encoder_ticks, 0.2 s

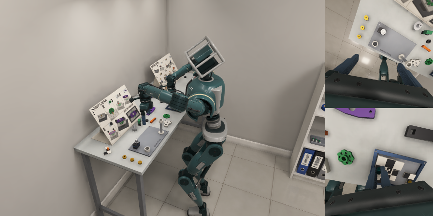R joints 83 74 -93 135 -99 85 50, 313 -269 81, 0 0 -100, 21 -98 0, 12. L joints -25 127 37 116 123 -81 43, 376 277 265, 0 0 -100, 0 -100 0, 110. Torso joints 410. Base. Camera 11 1468 1096, 18 -83 -52, -98 -20 -3
2988,2888,992,3585,926,3012,2612,12,1768,3498,2466,3367,3448,1125,2538,110,410,0,0,2048

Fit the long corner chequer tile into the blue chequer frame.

2943,2884,967,3583,868,2973,2597,0,1768,3497,2466,3367,3448,1125,2538,110,410,0,0,2048
